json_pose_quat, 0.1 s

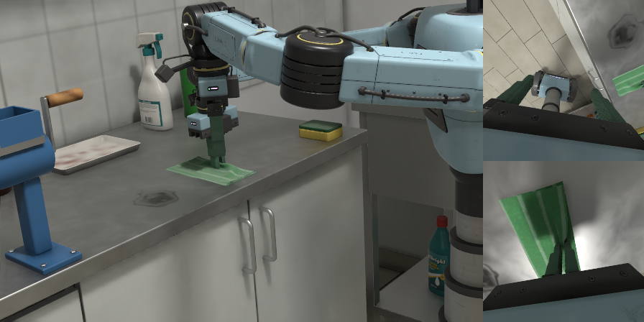R 493 -322 17, -2 -3 -100, -75 -66 3, 7. L 487 -5 161, 0 0 -100, 0 -100 0, 110. Camera 480 1250 527, -2 -95 -31, -100 5 -8
{"right": {"position": [0.493, -0.322, 0.017], "rotation": [0.017, 0.911, -0.411, -0.005], "gripper": 0.007}, "left": {"position": [0.487, -0.005, 0.161], "rotation": [0.000, 1.000, 0.000, 0.000], "gripper": 0.110}}

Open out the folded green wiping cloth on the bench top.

{"right": {"position": [0.498, -0.318, 0.037], "gripper": 0.005}}
